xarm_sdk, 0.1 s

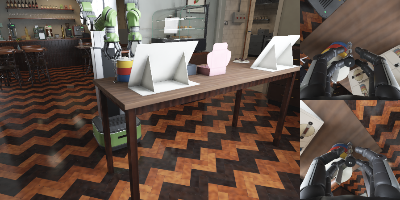R 591 -179 992, 0 0 -100, -67 -74 0, 25, tips 18 -21 146, 18 20 146, -18 22 146, -18 -22 146. L 560 0 991, 0 0 -100, 59 81 0, 25, tips 18 20 147, 18 -21 146, -18 -22 147, -18 21 147. Base. Camera 1823 -597 1160, -82 46 -34, 49 87 -2
right.set_servo_cartesian([591.0, -179.5, 991.9, -180.0, -0.2, -41.9])
right.set_gripper_position(170)
right.move_thumb(18.4, -20.8, 146.4)
right.move_index(18.4, 20.4, 146.2)
right.move_middle(-18.4, 22.4, 146.2)
right.move_ring(-18.4, -22.3, 146.3)
left.set_servo_cartesian([559.9, -0.4, 991.1, 179.7, -0.1, 144.1])
left.set_gripper_position(168)
left.move_thumb(18.3, 19.6, 146.8)
left.move_index(18.4, -21.4, 146.4)
left.move_middle(-18.4, -21.9, 146.7)
left.move_ring(-18.4, 21.1, 146.7)
base.move(0.0, 0.0, 0.0)

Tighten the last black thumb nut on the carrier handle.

right.set_servo_cartesian([586.7, -182.3, 991.4, -179.7, -0.1, -57.9])
right.set_gripper_position(143)
right.move_thumb(18.4, -18.8, 146.5)
right.move_index(18.4, 18.1, 146.8)
right.move_middle(-18.4, 19.8, 146.1)
right.move_ring(-18.4, -19.8, 146.3)
left.set_servo_cartesian([564.2, 3.9, 991.2, 179.8, -0.1, 126.5])
left.set_gripper_position(139)
left.move_thumb(18.3, 16.3, 145.8)
left.move_index(18.4, -17.5, 145.4)
left.move_middle(-18.4, -17.3, 145.2)
left.move_ring(-18.4, 16.3, 145.2)
base.move(0.1, 0.0, 0.0)
